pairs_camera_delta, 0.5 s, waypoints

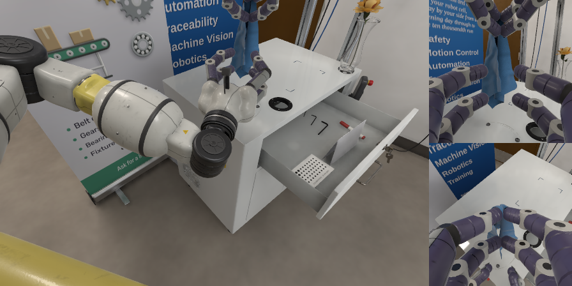R 100 -394 642, 10 0 99, 99 10 -10, 0, tips 29 -7 235, 29 17 235, -29 11 236, -29 -8 236. L 82 -239 684, 27 -78 56, 96 20 -20, 45, tips 30 36 235, 29 -35 234, -29 -35 235, -29 35 234. Camera 1403, 0 -70 -71

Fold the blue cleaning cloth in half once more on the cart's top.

R: position x=+0 y=+1 z=+1 rotation rx=-0.2 ry=+0.1 rz=+0.0 grip=+1 thumb thumb_x=+0 thumb_y=+16 thumb_z=-8 index index_x=+0 index_y=-23 index_z=-10 middle middle_x=+0 middle_y=-23 middle_z=-11 ring ring_x=+0 ring_y=+24 ring_z=-12 | L: position x=+8 y=-39 z=+24 rotation rx=-2.3 ry=+2.0 rz=+3.0 grip=+1 thumb thumb_x=+0 thumb_y=+0 thumb_z=+0 index index_x=+0 index_y=+0 index_z=+0 middle middle_x=+0 middle_y=+0 middle_z=+0 ring ring_x=+0 ring_y=+0 ring_z=+1
